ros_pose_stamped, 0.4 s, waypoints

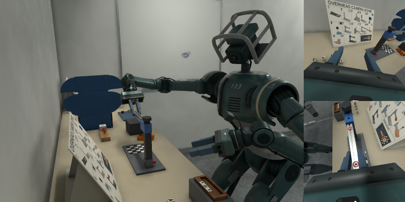R 516 -175 209, 0 74 -68, 100 0 -1, 19. L 442 286 194, 81 -50 -30, -53 -85 0, 65. Base. Camera 802 963 526, -30 -93 -22, -95 31 -3
right_pose: {position: {x: 0.5159, y: -0.1750, z: 0.2089}, orientation: {x: -0.650, y: -0.645, z: -0.282, w: 0.287}}
right_gripper: {position: 0.0190}
left_pose: {position: {x: 0.4423, y: 0.2858, z: 0.1941}, orientation: {x: 0.776, y: -0.224, z: 0.568, w: 0.161}}
left_gripper: {position: 0.0650}
base: {forward: 0.0000, left: 0.0000, turn_left: 0.000}

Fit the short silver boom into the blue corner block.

right_pose: {position: {x: 0.5157, y: -0.1727, z: 0.1978}, orientation: {x: -0.649, y: -0.646, z: -0.283, w: 0.286}}
right_gripper: {position: 0.0094}
left_pose: {position: {x: 0.4420, y: 0.2856, z: 0.1938}, orientation: {x: 0.776, y: -0.224, z: 0.567, w: 0.161}}
base: {forward: 0.0000, left: -0.0003, turn_left: 0.000}
